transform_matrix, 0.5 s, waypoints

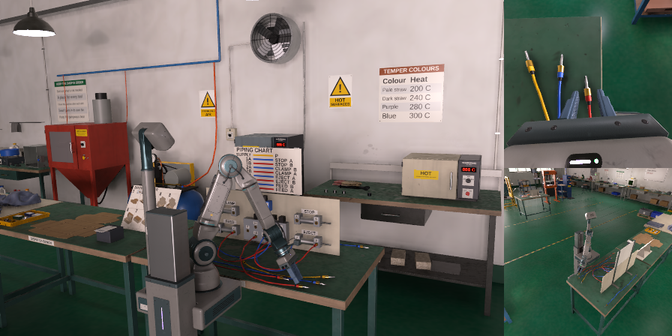R 260 -361 862, 5 -50 -86, -100 -9 0, 34. Base. Camera -1316 -1062 1625, 85 50 -16, 50 -87 -3
matrix: 0.079 -0.996 0.048 0.260 -0.860 -0.092 -0.501 -0.361 0.503 -0.002 -0.864 0.862; gripper: 0.034
base: 0.000 0.000 0.000

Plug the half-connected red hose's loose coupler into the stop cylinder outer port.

matrix: 0.078 -0.996 0.050 0.263 -0.864 -0.092 -0.495 -0.364 0.497 -0.004 -0.868 0.835
